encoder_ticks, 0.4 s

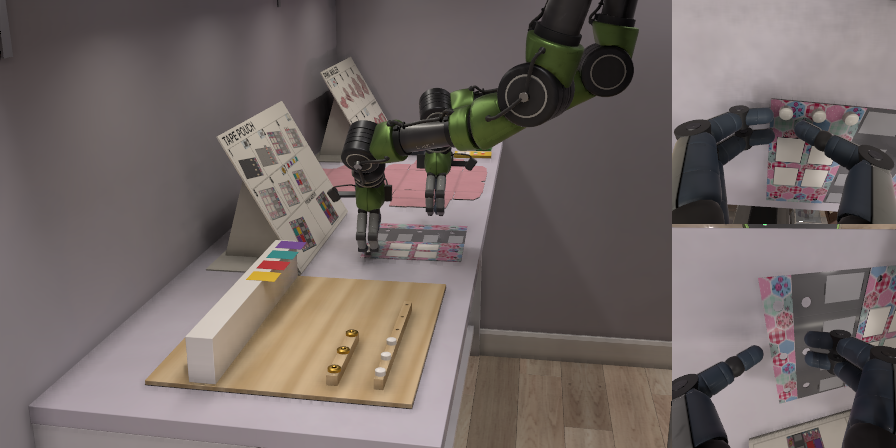R joints -17 2 80 -28 -85 -83, 456 -129 29, -5 21 -98, -22 95 21, 40, tips 0 -29 130, 12 28 130, -12 28 131. L joints -8 10 66 41 -66 97, 521 95 15, 0 0 -100, 22 -97 0, 19, tips 0 19 129, 12 -19 131, -12 -16 130. Torso joints 777. Base. Camera -81 1583 562, 40 -87 -29, -91 -41 -3
1854,2072,2963,1731,1078,1105,40,0,-29,130,12,28,130,-12,28,131,1960,2165,2801,2513,1292,3153,19,0,19,129,12,-19,131,-12,-16,130,777,0,0,2048

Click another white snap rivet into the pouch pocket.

1853,2072,2963,1731,1078,1106,40,0,-30,130,12,28,130,-12,28,131,2031,2083,3003,2493,1170,3195,21,0,20,129,12,-19,130,-12,-18,131,777,0,0,2048
